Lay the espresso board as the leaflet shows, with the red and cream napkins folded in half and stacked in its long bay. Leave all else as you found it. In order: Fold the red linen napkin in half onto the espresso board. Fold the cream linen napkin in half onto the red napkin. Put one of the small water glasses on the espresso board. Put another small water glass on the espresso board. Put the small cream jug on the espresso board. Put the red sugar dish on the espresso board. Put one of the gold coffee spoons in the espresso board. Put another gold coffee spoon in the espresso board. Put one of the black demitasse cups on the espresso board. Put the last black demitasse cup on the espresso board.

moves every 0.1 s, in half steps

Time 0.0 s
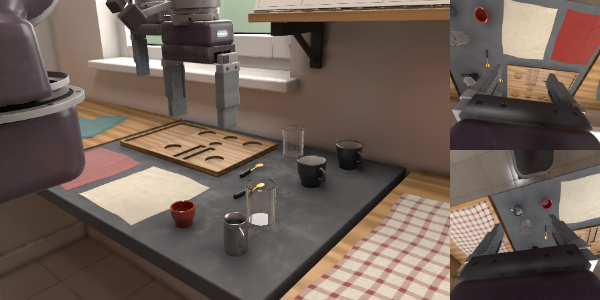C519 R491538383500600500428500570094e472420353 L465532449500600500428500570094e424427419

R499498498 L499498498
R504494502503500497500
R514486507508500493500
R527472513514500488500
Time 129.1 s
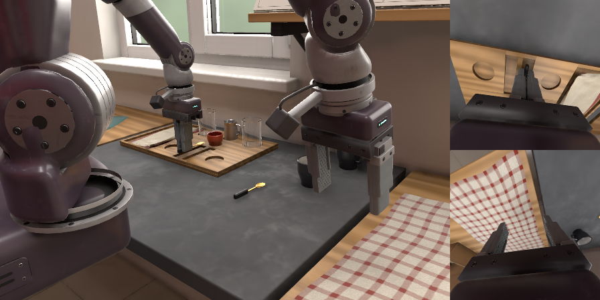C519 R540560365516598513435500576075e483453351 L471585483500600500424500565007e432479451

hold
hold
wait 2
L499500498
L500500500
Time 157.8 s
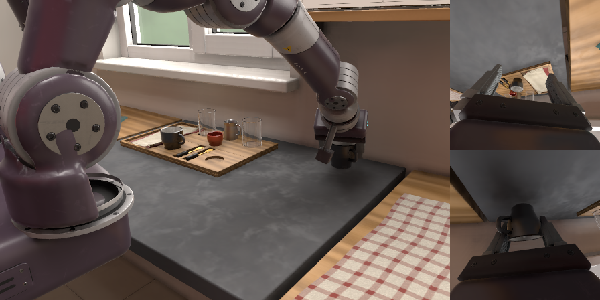C519 R561576450525574563407501537060e499494379 L414560488537593509477500597093e390455436

R419488486498486501500
R416492501498484501500
R417494511498482501500
R417494517501482502500
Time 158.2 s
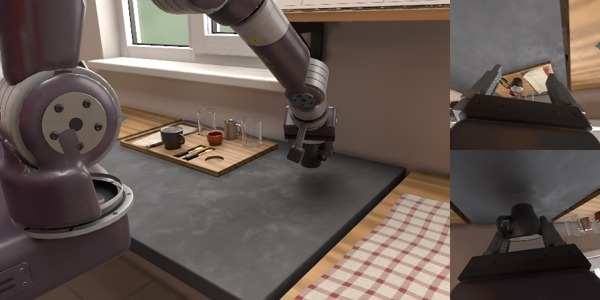C519 R542574449518574564403501526060e490490375 L414560488537593509477500597093e390455436

R414494519501482502500
R413494522500482500500e469482503
R415496524500482500500e475478511 Le500496506
R419498528501482502500e478488511
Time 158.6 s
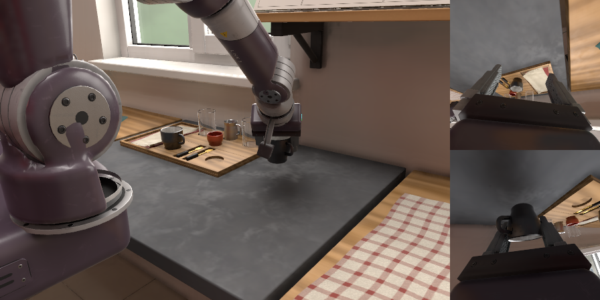C519 R524573454510574566401501513060e483486376 L414560488537593509477500597093e390454437

R418500534501482502500e479492516 Le500504497
R418500537500482500500e477494520
R419502538500484500500e479500521
R426502540501486502500
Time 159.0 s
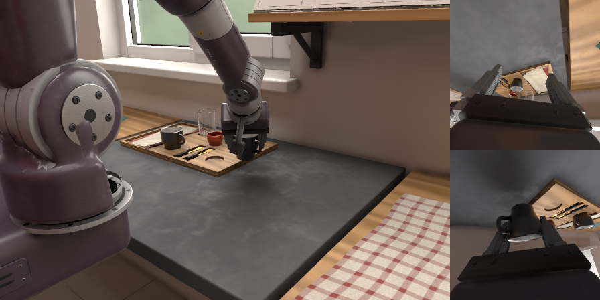C519 R509574461502574567400501502060e478485379 L414560488537593509477500597093e390455437

R431502546501486502500
R438506551500486500500
R448510547500490500500
R459514538501494502500
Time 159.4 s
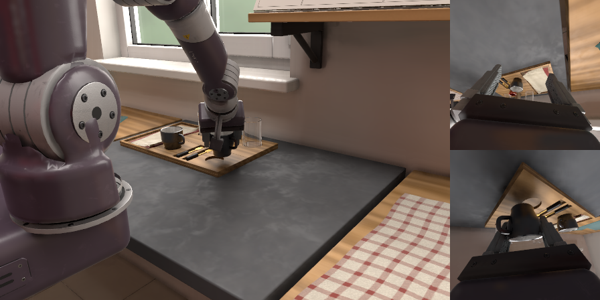C519 R494576473495575566400501492060e475488386 L414560488537593509477500597093e390454437

R474516525
R485514513
R493508504
hold
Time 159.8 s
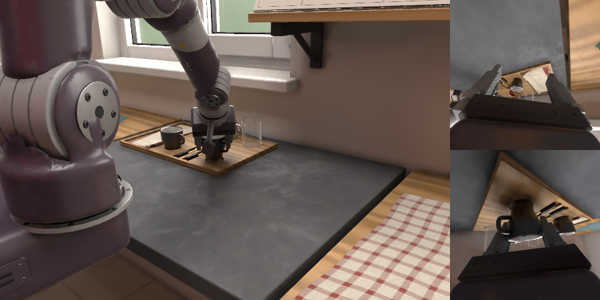C519 R489579477494574567400500491060e474491389 L414560488537593509477500597093e390454437

hold
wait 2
R502500496
R502504496
R500506497
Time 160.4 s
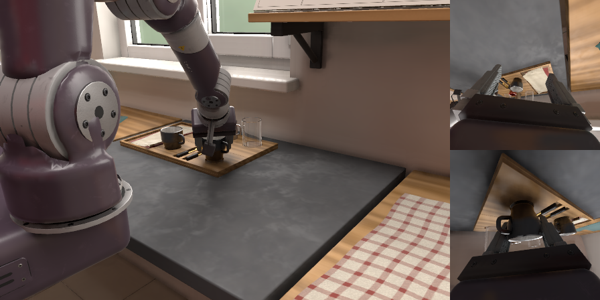C519 R490580477494574567400500491060e474492389 L414560488537593509477500597093e390455437

R500506497
R500506497
R500504497
R500504497
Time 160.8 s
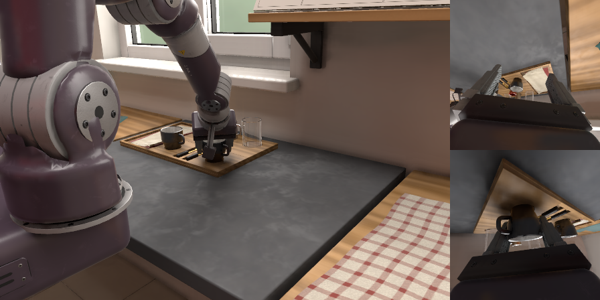C519 R490582477494574567400500491060e474493389 L414560488537593509477500597093e390455437

R500504497
R500506497
R500498497
hold
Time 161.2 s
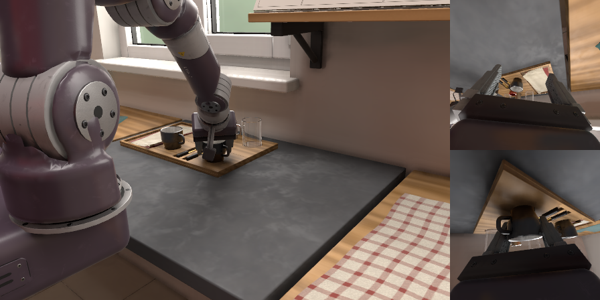C519 R490582477494574567400500491060e474494389 L414560488537592509477500597093e390454437

hold
hold
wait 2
R499498498500500500515
R499498498500500500513
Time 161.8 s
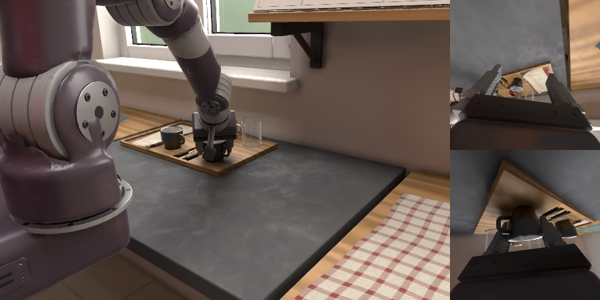C519 R490582477494574567400500491062e474493389 L414560488537593509477500597093e390455437

hold
R500498497
R500498497500500500513
hold
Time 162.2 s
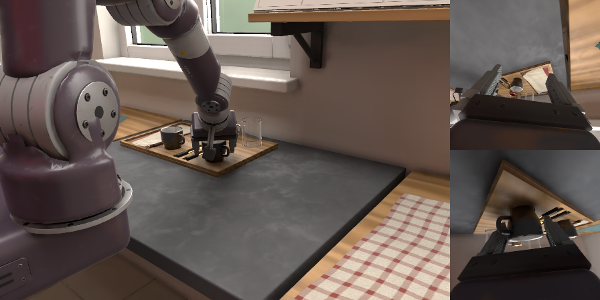C519 R490582477494574567400500491086e474493389 L414560488537593509477500597093e390455437

hold
hold
R500490497
R499474496
R498454489
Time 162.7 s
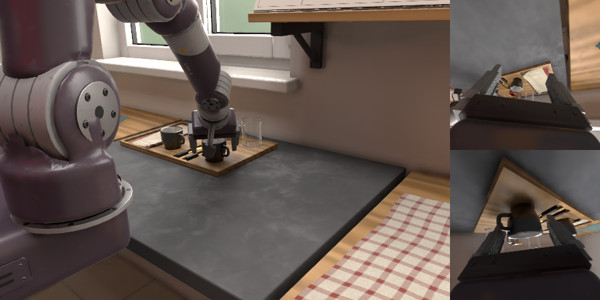C519 R490580476494574567400500491086e474492389 L414560488537593509477500597093e390455437

R500432476497500500500
R504424462492504499505
R508430445480510499500
R509440434473514499504
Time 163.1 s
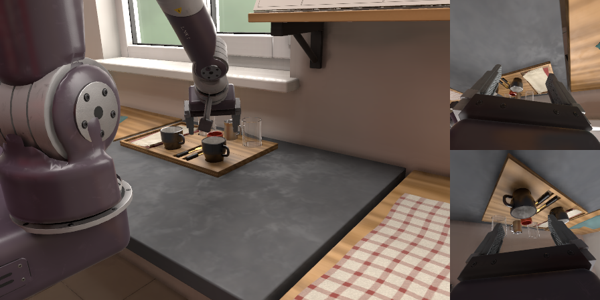C519 R491565469497579562400500495091e472475384 L414560488537593509477500597093e390455437

R507450425472518501500
R503460418472518501500
R500470415470520502500
R497478418473520502503
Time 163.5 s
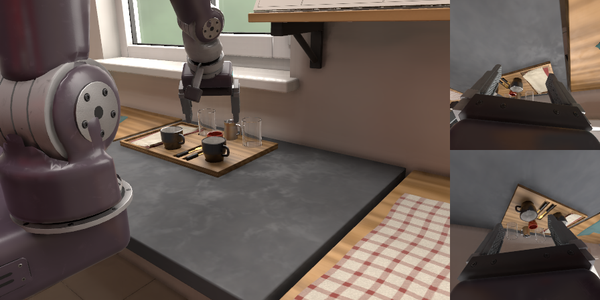C519 R491557454503588548400500506090e470457379 L414560488537593509477500597093e390455437

R495486427476518502500
R494492441480514501500
R496496459486512502500
R498498473490508501500
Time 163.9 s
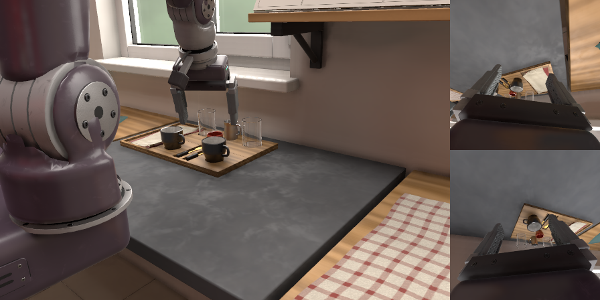C519 R490554440506594532402500519093e468452374 L414560488537593509477500597093e390455437

R501500486
R500500494
hold
hold
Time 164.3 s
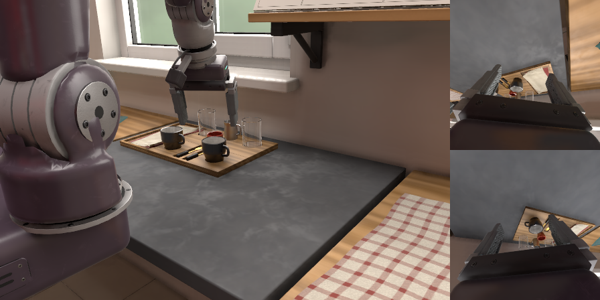C519 R490554438507595530402500521093e467452374 L414560488537593509477500597093e390455437

hold
hold
hold
hold
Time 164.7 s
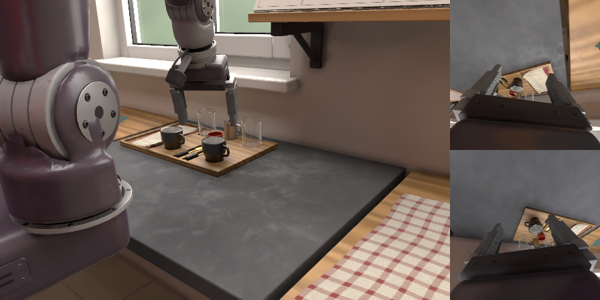C519 R490554438507595530402500521093e467452374 L414560488537593509477500597093e390455437

hold
hold
hold
hold
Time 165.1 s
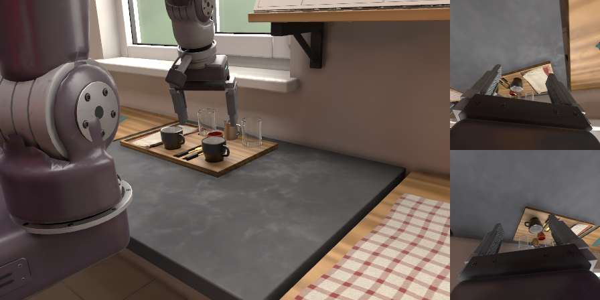C519 R490554438507595530402500521093e467452374 L414560488537593509477500597093e390455437

done
